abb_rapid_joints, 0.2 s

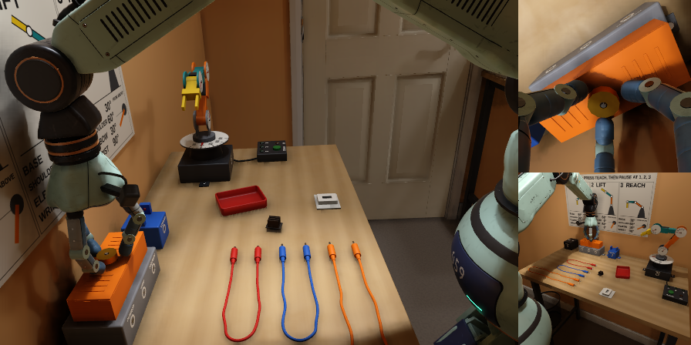R joints -5 44 66 -1 62 -21, 608 56 103, -1 0 -100, 90 44 -1, 34, tips 0 -25 147, 22 12 146, -22 13 147. Torso joints 265. Base. Camera 371 509 433, 3 -90 -43, -100 0 -6
MoveAbsJ [-5.2,44.2,66.0,-1.0,62.0,-20.8], vmax, fine, tool0;
g_MoveTo 34.2;
Set_thumb [0.0,-25.1,146.5];
Set_index [21.6,12.3,146.4];
Set_middle [-22.0,12.6,146.8];
Set_torso [264.8];
Set_base [0.0,0.0,0.0];

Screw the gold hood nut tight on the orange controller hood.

MoveAbsJ [-5.2,44.2,66.0,-1.0,62.0,-24.6], vmax, fine, tool0;
g_MoveTo 34.0;
Set_index [21.7,12.3,146.3];
Set_middle [-21.8,12.6,146.9];
Set_base [0.0,-0.2,0.0];
